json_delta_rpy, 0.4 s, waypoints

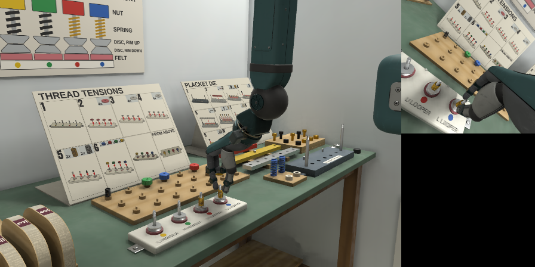R 531 9 57, 2 -1 -100, 100 -1 2, 7, tips 15 31 124, 16 61 126, 6 44 66. Camera -18 574 341, 72 -66 -20, -68 -74 0

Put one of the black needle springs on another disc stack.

{"arm": {"position": {"x": 48.1, "y": -34.9, "z": 27.1}, "rotation": {"roll": 0.1, "pitch": 0.1, "yaw": -3.9}, "grip": 0.15, "thumb": {"thumb_x": 0.0, "thumb_y": -5.1, "thumb_z": 0.0}, "index": {"index_x": -0.8, "index_y": 6.7, "index_z": -0.8}, "middle": {"middle_x": 0.0, "middle_y": -1.9, "middle_z": 5.2}}}
